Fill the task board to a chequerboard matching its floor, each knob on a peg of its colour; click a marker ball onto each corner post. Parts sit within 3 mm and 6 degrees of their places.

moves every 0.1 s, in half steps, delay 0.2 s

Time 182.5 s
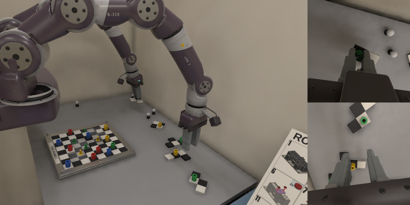C523 R541606412500600500428500431033e495498399 L485610531521596518566500425015e436499496

L461500437499464503500
L460502438500466500500
L456500440500466500500
L455498439498464501500
L454498437498464501500
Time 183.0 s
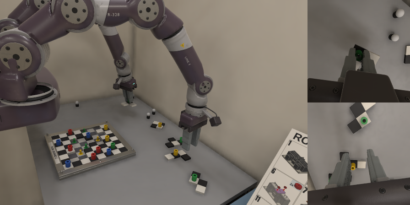C523 R541606412500600500428500431033e495498399 L474610514514596524587500451015e434494484

L454500437498464501500e492490458
L455502439498464501500e497492462
L455502439500464500500
L457500437500466500500
L456498436498466501500
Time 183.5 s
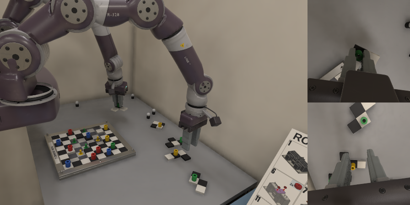C523 R541606412500600500428500431033e495498399 L463610497504596527599500483015e430492472

L457498437498464501500
L455500439498464501500
L454502437498464501500
L453500435498464501500
L452500434498464501500
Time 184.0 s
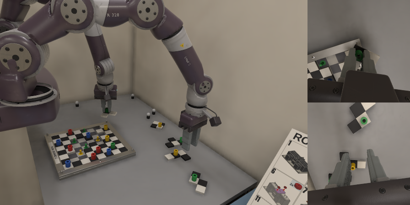C523 R541606412500600500428500431033e495498399 L451610479495596527599500517015e426490460

L455498434498464501500
L455500434498464501500
L456500436497466499500
L456500440497468499500
L459502445497470502500
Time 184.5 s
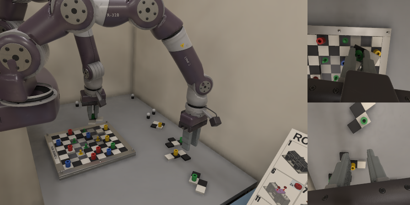C523 R541606412500600500428500431033e495498399 L439610461487596525587499549015e423489449

L466506451497472502500
L470510455498476501500
L474514460498478501500
L478518466497482499500
L483522473497486499500
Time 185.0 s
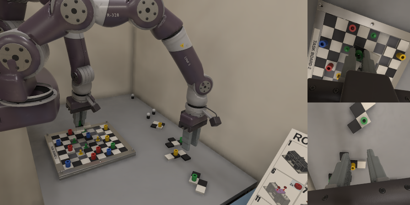C523 R541606412500600500428500431033e495498399 L430612447481596520572500569015e421491441

L487522484
L494520494500496500500
L499516498
L500510500
hold
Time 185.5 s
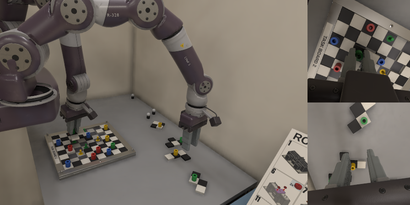C523 R541606412500600500428500431033e495498399 L427618443479596518565500576015e423496439

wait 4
L498500501
hold
hold
hold
L498500501
